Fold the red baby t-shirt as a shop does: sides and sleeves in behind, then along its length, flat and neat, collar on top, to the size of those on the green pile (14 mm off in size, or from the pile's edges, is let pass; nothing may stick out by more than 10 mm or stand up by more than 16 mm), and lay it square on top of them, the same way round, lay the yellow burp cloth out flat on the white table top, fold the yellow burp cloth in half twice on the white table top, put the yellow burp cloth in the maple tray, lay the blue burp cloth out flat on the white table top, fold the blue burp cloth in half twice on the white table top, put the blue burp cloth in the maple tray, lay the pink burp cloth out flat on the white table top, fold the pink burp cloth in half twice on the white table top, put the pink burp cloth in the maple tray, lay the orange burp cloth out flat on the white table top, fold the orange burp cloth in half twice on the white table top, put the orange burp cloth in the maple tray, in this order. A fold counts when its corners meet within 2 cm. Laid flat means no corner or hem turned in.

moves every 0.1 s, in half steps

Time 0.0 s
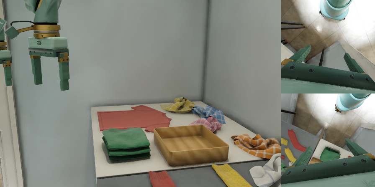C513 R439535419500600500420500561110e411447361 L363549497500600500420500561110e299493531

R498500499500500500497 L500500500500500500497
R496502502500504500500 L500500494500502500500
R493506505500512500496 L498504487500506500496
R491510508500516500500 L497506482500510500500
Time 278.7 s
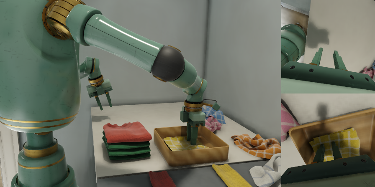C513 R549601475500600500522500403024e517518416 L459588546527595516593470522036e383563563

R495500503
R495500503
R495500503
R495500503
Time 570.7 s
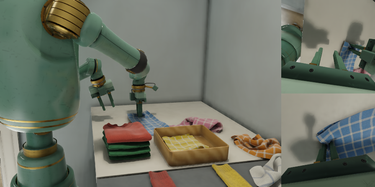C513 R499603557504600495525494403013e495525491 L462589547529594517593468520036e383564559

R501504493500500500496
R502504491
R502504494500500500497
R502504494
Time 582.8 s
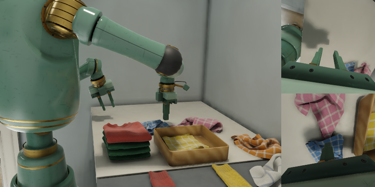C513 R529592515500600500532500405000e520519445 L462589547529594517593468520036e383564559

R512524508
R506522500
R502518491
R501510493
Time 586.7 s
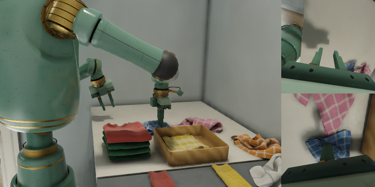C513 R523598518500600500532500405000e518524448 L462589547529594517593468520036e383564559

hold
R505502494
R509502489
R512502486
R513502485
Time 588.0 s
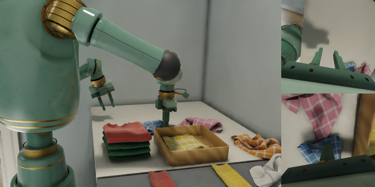C513 R528599511500600500532500405000e519523442 L462589547529594517593468520036e383564559

R496466505e510476503
R491464508498502499500e510476506
R485474511
R478482523499500502500
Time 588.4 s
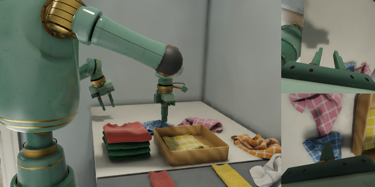C513 R526592513501600500531500405000e520519443 L462589547529594517593468520036e383564559

R469488534
R461492540
R457496542
R462504536
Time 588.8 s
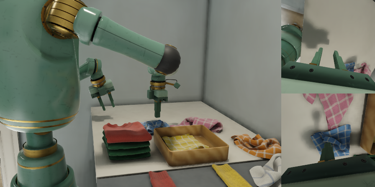C513 R518591521500600499531499405000e519519451 L462589547529594517593468520036e383564559

R471512528
R479520519
R483524514
R491516508
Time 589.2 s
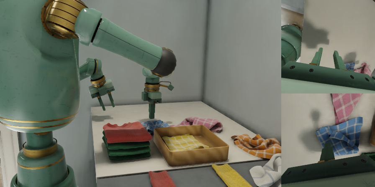C513 R513595526500600499531499405000e517522457 L462589547529594517593468520036e383564559

hold
R500500500
hold
hold
R498508499
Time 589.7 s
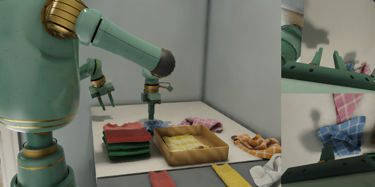C513 R513596527500600499531500405000e517523457 L462589547529594517593468520036e383564559

R497516497
R497522497
R497522497501498498500
R497516497
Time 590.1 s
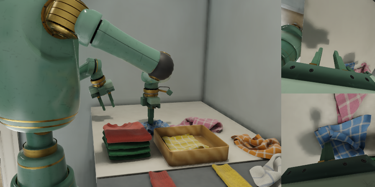C513 R512601526500600500532500405000e515525457 L462589547529594517593468520036e383564559

R501510496
R511504493
R521500491
R525500489
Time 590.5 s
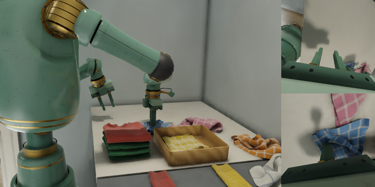C513 R515602525500600500532500405000e515526456 L462589547529594517593468520036e383564559

R526500488
R524498487
R521496484
R519498484
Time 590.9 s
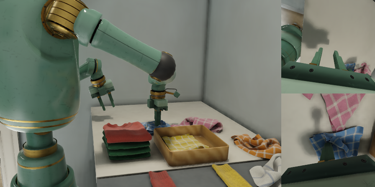C513 R520601521500600500532500405000e516525453 L462589547529594517593468520036e383564559

R517498486
R515498489
R511498491
hold
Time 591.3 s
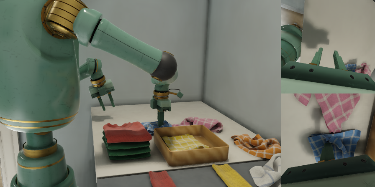C513 R523601519500600500532500405000e517524451 L462589547529594517593468520036e383564559

hold
hold
R501494498
R505490497502502501500
R512490495
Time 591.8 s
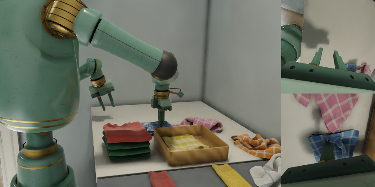C513 R524600519500600500531500405000e518524450 L462589547529594517593468520036e383564559

R518494491
R523496485
R524496478
R522496474
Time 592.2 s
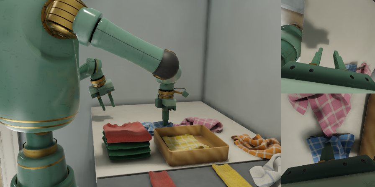C513 R528599516500600501531501405000e518523447 L462589547529594517593468520036e383564559

R516496475
R512496476
R508498481
R503498490
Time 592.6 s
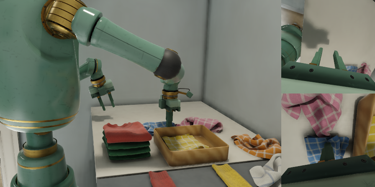C513 R531598511500600501531501405000e519522442 L462589547529594517593468520036e383564559

R500498497
hold
hold
hold
R501482498
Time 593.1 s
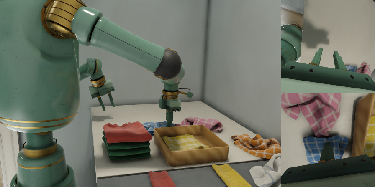C513 R532598510500600501531501405000e519522442 L462589547529594517593468520036e383564559

R505466497498500499514
R517464496498506499510
R528472498500514500522
R541480498500520500500
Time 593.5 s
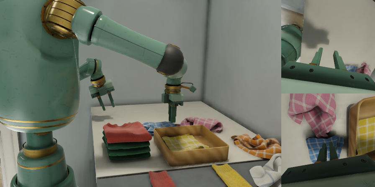C513 R535592509500600500526500403012e521518441 L462589547529594517593468520036e383564559

R551486499500520500518
R554492498500518500500
R548496499500516500500
R528498500
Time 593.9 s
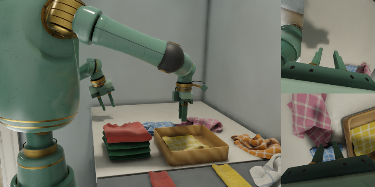C513 R547590509500600500512500401030e521517444 L462589547529594517593468520036e383564559

R510498501
hold
hold
R482500506500502500500
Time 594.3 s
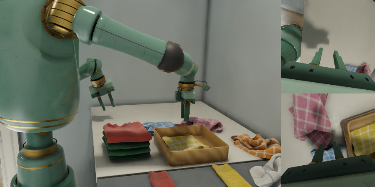C513 R548590509500600500511500401030e521517444 L462589547529594517593468520036e383564559

R465502510500504500500
R453502512500504500500
R444502513500506500510
R440506515500506500500
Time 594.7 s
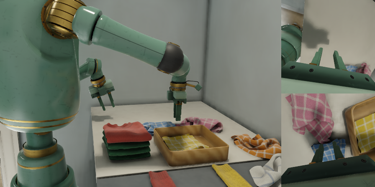C513 R538590512500600500508500400040e521517444 L462589547529594517593468520036e383564559

R442510513
R444514513
R450520510
R455522507
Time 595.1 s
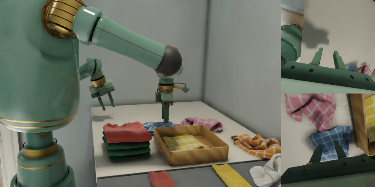C513 R526593515500600500506500400040e520520445 L462589547529594517593468520036e383564559

R463520503
R477512502e499502504
hold
hold
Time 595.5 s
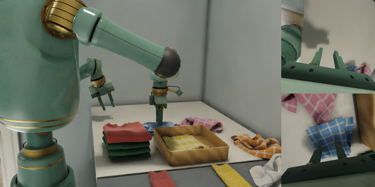C513 R521596516500600500506500400040e519521446 L462589547529594517593468520036e383564559

hold
hold
R500500500
R500506500
R500512500
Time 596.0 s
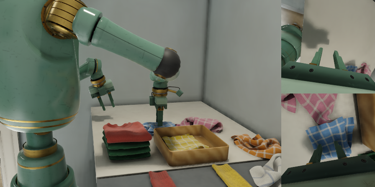C513 R521597516500600500506500400040e519522446 L462589547529594517593468520036e383564559

R500516500
R497516500
R498516499500502500500
R498514499
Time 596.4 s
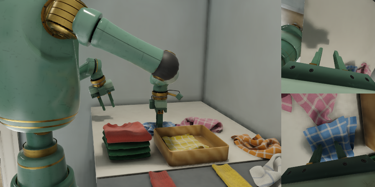C513 R521601515500600500506500400040e518523447 L462589547529594517593468520036e383564559

R499508502
R500504500
hold
R500500500
hold
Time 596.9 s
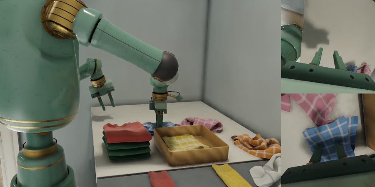C513 R521602516500600500506500400040e518524447 L462589547529594517593468520036e383564559

R499502502
R496502507500498500500
R494500513500494500500
R490500518500494500500
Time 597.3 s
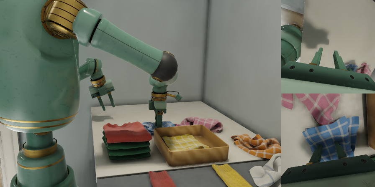C513 R521602517500600500508500400040e517524449 L462589547529594517593468520036e383564559

R490502521500494500500
R489500525500492500500
R488500527500490500500
R487502528500490500500
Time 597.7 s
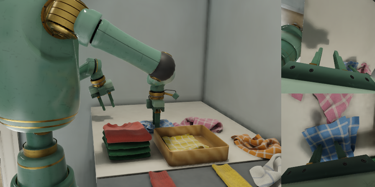C513 R518602523500600500515500401040e516525454 L462589547529594517593468520036e383564559

R490500528501492498500
R488500527501492498500
R488500527500492500500
R489500525500492500500
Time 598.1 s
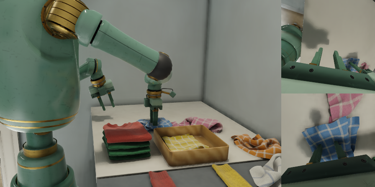C513 R515602529500600500521500402040e514526459 L462589547529594517593468520036e383564559

R491502523500492500500
R492500519500492500500
R493500515
R495502509
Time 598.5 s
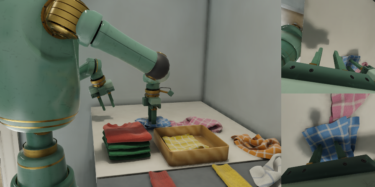C513 R514602533500600500525500403040e513526464 L462589547529594517593468520036e383564559

hold
R500500500
hold
R500498500500498500500
R500486500
R499474502
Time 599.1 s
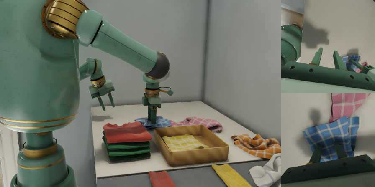C513 R514602533500600500526500403040e513526464 L462589547529594517593468520036e383564559

R498466499502500501500
R501464496503498500500
R511468491504498501500
R520470486507500504500
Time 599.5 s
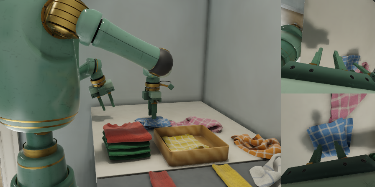C513 R514595533500600501527501404040e516522461 L462589547529594517593468520036e383564559

R533472476507500504500
R543476468509500502490
R547484466509500502500
R547490466506500502500
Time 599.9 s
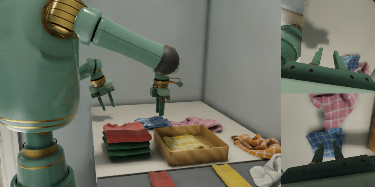C513 R522589527498600508526508404030e519520451 L462589547529594517593468520036e383564559

R544496469504500501500
R542500472
R540504474
R539506475
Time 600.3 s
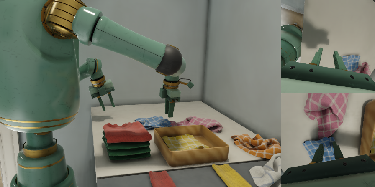C513 R533589520497599511527511404030e520519445 L462589547529594517593468520036e383564559

R536508476
R533508476
R531510479
R524510484
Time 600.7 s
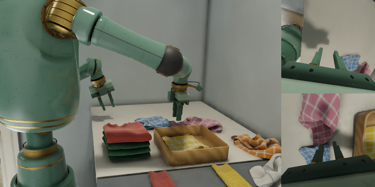C513 R541591515497599511527511404030e520519442 L462589547529594517593468520036e383564559

R513506490
hold
hold
hold
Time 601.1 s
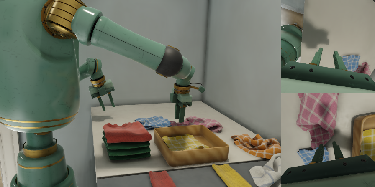C513 R543592514497599511526511404030e520520442 L462589547529594517593468520036e383564559

R491498511496504499500
R482498519491508498500
R475500523488510498500
R469502524487510497496
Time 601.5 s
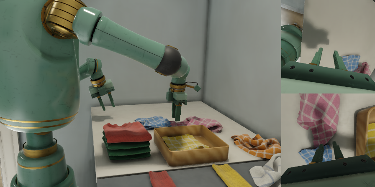C513 R539592518499600504521504402028e520520447 L462589547529594517593468520036e383564559

R465504523490508497500
R463508522494504498500
R466516516
R471520510
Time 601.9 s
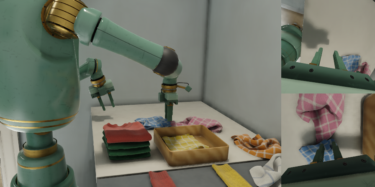C513 R531595522501600500518500402026e519521453 L462589547529594517593468520036e383564559

R483512504
hold
hold
hold
R502504501500498500500
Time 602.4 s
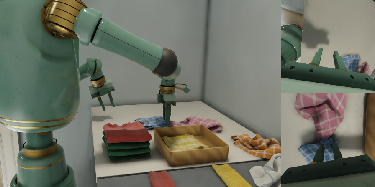C513 R530596522500600500518500402026e518522453 L462589547529594517593468520036e383564559

R500508503500494500500
R500508503502490501500
R500510503502488501500
R502512504500488500500
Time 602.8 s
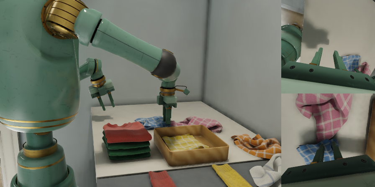C513 R530598523500600500525501403026e517523454 L462589547529594517593468520036e383564559

R502510504500490500497
R502508504500490500500
R503508503500492500500
hold
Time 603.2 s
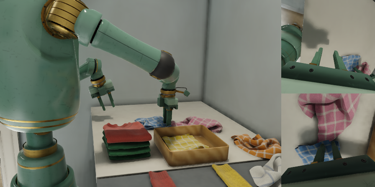C513 R531600524499600500532500405023e516524456 L462589547529594517593468520036e383564559

hold
R500500500
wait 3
R499500502500500500495
R497500503500500500490
R498500506
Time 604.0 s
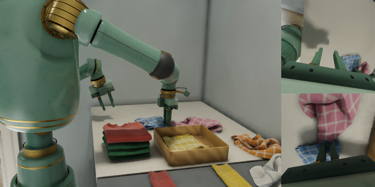C513 R531601524499600500532500405013e516524457 L462589547529594517593468520036e383564559

R498500506500500500496
R498498506
R496498505500500500495
R497498503
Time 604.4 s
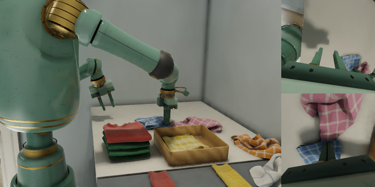C513 R530600526499600500532500405002e516524458 L462589547529594517593468520036e383564559

R497502503
hold
hold
hold
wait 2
